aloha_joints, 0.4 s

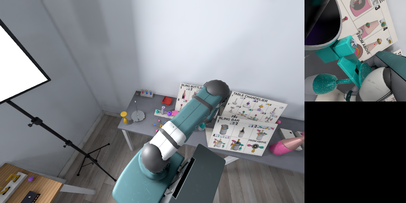R joints 102 57 105 -24 -33, -72 -569 160, -36 -9 -93, 23 -97 1, 10, tips 14 31 123, 24 62 124, 6 48 123. Torso joints 804. Base. Head -52 49. Camera -11 111 993, 41 -52 -75, -78 -62 0
[1.789, 0.990, 1.828, -0.421, -0.574, 0.10, 0.014, 0.031, 0.123, 0.024, 0.062, 0.124, 0.006, 0.048, 0.123, 0.804, 0.000, 0.000, 0.000, -0.900, 0.850]

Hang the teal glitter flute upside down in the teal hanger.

[1.773, 0.981, 1.853, -0.436, -0.574, 0.00, 0.016, 0.036, 0.122, 0.023, 0.059, 0.124, 0.006, 0.047, 0.122, 0.804, 0.000, 0.000, 0.000, -0.899, 0.849]
